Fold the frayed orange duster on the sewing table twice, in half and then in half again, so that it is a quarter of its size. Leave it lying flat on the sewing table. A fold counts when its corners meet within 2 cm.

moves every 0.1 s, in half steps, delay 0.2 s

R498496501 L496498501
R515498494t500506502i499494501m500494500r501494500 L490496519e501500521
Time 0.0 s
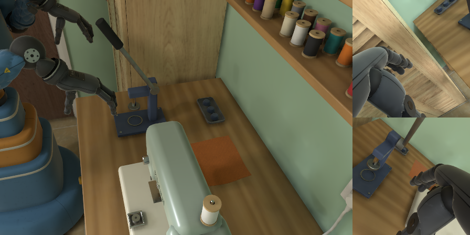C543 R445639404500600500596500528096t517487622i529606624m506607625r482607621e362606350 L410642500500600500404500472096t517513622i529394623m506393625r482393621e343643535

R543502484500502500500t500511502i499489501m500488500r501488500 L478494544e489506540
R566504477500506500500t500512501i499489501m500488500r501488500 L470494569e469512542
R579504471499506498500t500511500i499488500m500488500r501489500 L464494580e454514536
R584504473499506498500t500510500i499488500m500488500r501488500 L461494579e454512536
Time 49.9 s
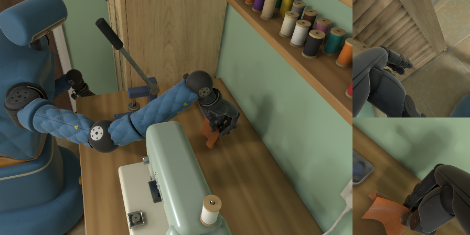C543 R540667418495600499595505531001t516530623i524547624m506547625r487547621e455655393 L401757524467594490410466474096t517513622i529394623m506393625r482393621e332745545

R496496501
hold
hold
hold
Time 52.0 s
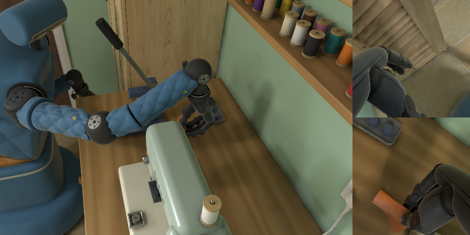C543 R513667415444583493582556510001t516530623i523547624m506547625r487547621e453645394 L401757524467594490410466474096t517513622i529394623m506393625r482393621e332745545

R496496501500500500500
hold
hold
hold
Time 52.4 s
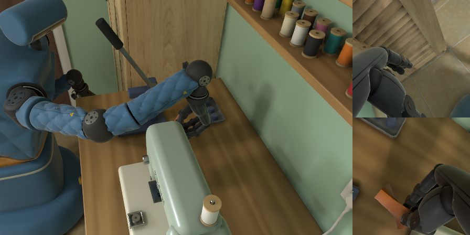C543 R511667415441581493580559509001t516530623i523547624m506547625r487547621e453645393 L401757524467594490410466474096t517513622i529394623m506393625r482393621e332745545

hold
hold
R503510501
R510524503e508502510
R518528502e508500516
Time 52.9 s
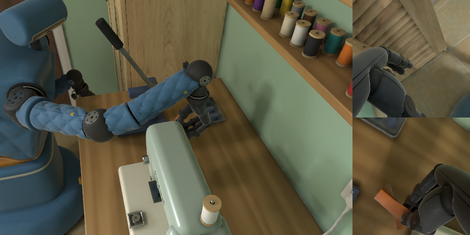C543 R511668415442581493580559509001t516530623i523547624m506547625r487547621e453645394 L401757524467594490410466474096t517513622i529394623m506393625r482393621e332745545

R523522504
R532518505499500498500
R536512506499500496500
R534510506500500494500
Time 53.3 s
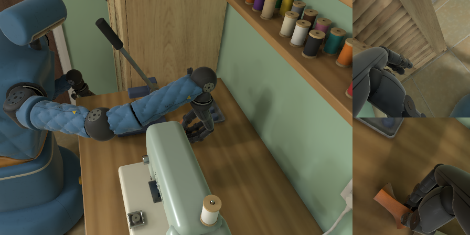C543 R516674416441581493580559509001t516530623i523547624m506547625r487547621e455645398 L401758524467594490410466473096t517513622i529394623m506393625r482393621e332744545

R533512507502500493500
R532514505501500491500
R526512505499500492500
R512506504
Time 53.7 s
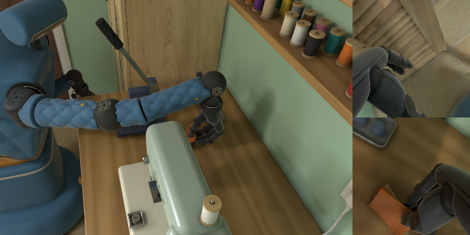C543 R525677417445583494583556509001t516530623i523547624m506547625r487547621e459645408 L401757524467594491410466474096t517513622i529394623m506393625r482393621e332744545

R501498502
hold
hold
hold
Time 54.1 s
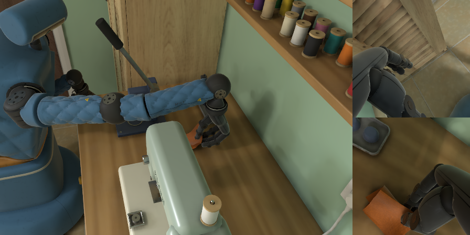C543 R528679417447584494584554509001t516530623i523547624m506547625r487547621e460645412 L401757524467594491410466474096t517513622i529394623m506393625r482393621e332744545

hold
R493498503
hold
hold
hold
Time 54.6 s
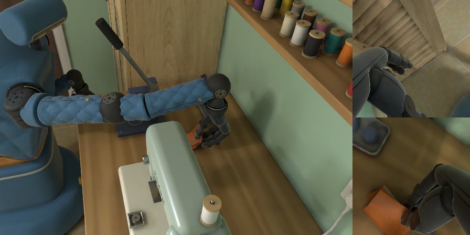C543 R528679417447584493584554509001t516530623i523547624m506547625r487547621e460645411 L401757524467594490410466474096t517513622i529394623m506393625r482393621e332744545

R503506503502500495500
R512514504502500489500
R516518503501500487500
R516518503501500485500
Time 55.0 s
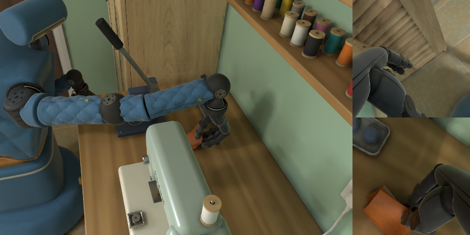C543 R530680417449586494585551510001t516530623i523547624m506547625r487547621e459646409 L401757524467594490410466474096t517513622i529394623m506393625r482393621e332744545

R517518504503500484500
R514514503503500486500
R507508502501500491500
hold
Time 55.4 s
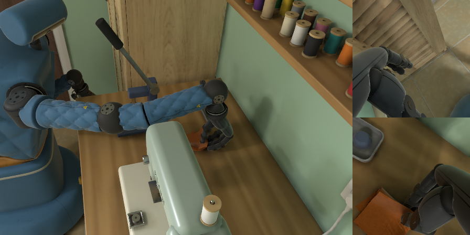C543 R534685418459591496590541510001t516530623i523547624m506547625r487547621e458650404 L401757524467594490410466474096t517513622i529394623m506393625r482393621e332744545

R496496501
hold
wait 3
R498496501
hold
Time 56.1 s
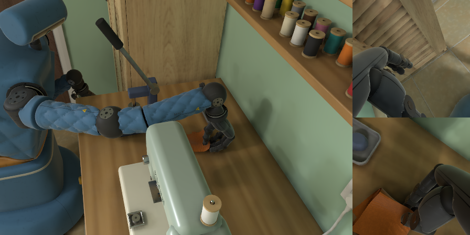C543 R535686418461592496591539510001t516530623i523547624m506547625r487547621e458650403 L401757524467594490410466474096t517513622i529394623m506393625r482393621e332744545

hold
hold
R496496501500500496500t501509498i500498500m500500499r500503501
R496494501501500491500t501500499i501510502m500511500r499509501
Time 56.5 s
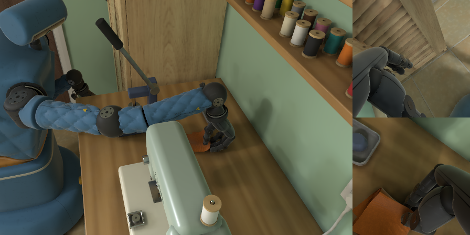C543 R536686418461592496591539510001t516530623i523547624m506547625r487547621e458650404 L401757524467594490410466474096t517513622i529394623m506393625r482393621e332744545

R498494501500500489500t501491500i502523501m500523500r498526502
R501496502500500489500t500486501i502526501m500525500r498526500
R501496504502500489500t500488501i502519500
R503494501502500489500i501510500m500509500
